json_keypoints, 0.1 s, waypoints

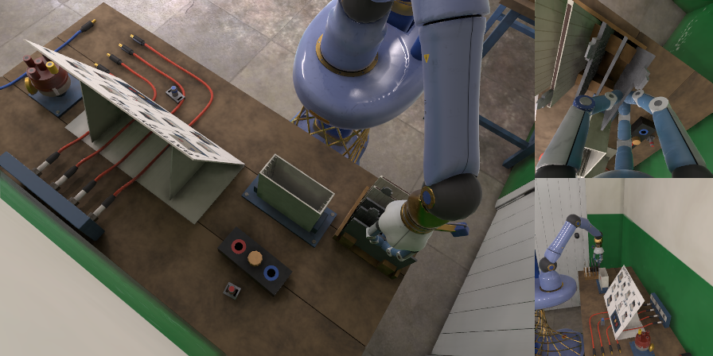R 441 311 930, 0 0 -100, 100 0 0, 0, tips 0 -10 146, 6 4 145, -5 4 146. Base. Camera 758 193 1629, -37 -19 -91, -58 81 7
{"arm": {"points": [441.2, 310.8, 1049.5, 431.3, 310.6, 929.5, 451.3, 310.6, 929.6], "thumb": [0.0, -10.1, 146.0], "index": [5.7, 4.1, 145.4], "middle": [-4.8, 4.0, 145.7]}, "base": [0.0, 0.0, 0.000]}

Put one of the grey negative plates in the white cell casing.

{"arm": {"points": [441.3, 310.3, 1078.5, 421.4, 310.0, 958.6, 460.3, 310.0, 958.5], "thumb": [0.0, 10.2, 134.1], "index": [-18.0, -10.6, 126.0], "middle": [18.4, -10.8, 125.6]}, "base": [0.0, -0.3, 0.000]}
